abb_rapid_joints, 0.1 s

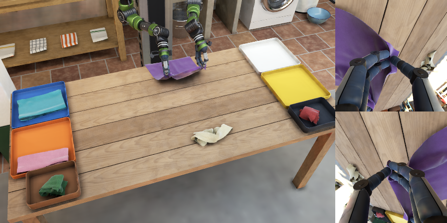R joints -23 -11 112 -39 -50 -130, 518 -119 161, 39 0 -92, -89 24 -38, 0, tips 0 -9 146, 12 4 148, -12 4 147. L joints -23 -10 112 -39 -53 -129, 519 114 162, 37 0 -93, 90 26 36, 0, tips 0 7 145, 12 -12 146, -12 -10 147. Torso joints 743. Base. Camera 1872 -564 1393, -64 21 -74, 32 95 0
T_ROB_R: MoveAbsJ [-22.5,-10.7,112.2,-38.5,-50.2,-130.3], vmax, fine, tool0;
T_ROB_R: g_MoveTo 0.0;
T_ROB_R: Set_thumb [0.0,-8.8,146.4];
T_ROB_R: Set_index [11.5,4.0,148.1];
T_ROB_R: Set_middle [-11.5,4.1,147.3];
T_ROB_L: MoveAbsJ [-23.5,-9.5,111.7,-39.0,-52.8,-129.4], vmax, fine, tool0;
T_ROB_L: g_MoveTo 0.2;
T_ROB_L: Set_thumb [0.0,6.6,145.4];
T_ROB_L: Set_index [11.5,-11.8,145.9];
T_ROB_L: Set_middle [-11.5,-9.6,147.2];
Set_torso [743.1];
Set_base [0.0,0.0,0.0];

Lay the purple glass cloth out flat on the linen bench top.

T_ROB_R: MoveAbsJ [-22.4,-10.4,111.7,-38.1,-50.1,-130.9], vmax, fine, tool0;
T_ROB_R: Set_thumb [0.0,2.4,141.7];
T_ROB_R: Set_index [11.5,-5.2,144.1];
T_ROB_R: Set_middle [-11.5,-3.5,144.0];
T_ROB_L: MoveAbsJ [-23.3,-9.2,111.2,-38.7,-53.0,-129.4], vmax, fine, tool0;
T_ROB_L: g_MoveTo 0.0;
T_ROB_L: Set_thumb [0.0,-1.0,142.0];
T_ROB_L: Set_index [11.5,-8.2,144.7];
T_ROB_L: Set_middle [-11.5,-1.6,144.2];
Set_base [0.1,0.0,0.0];
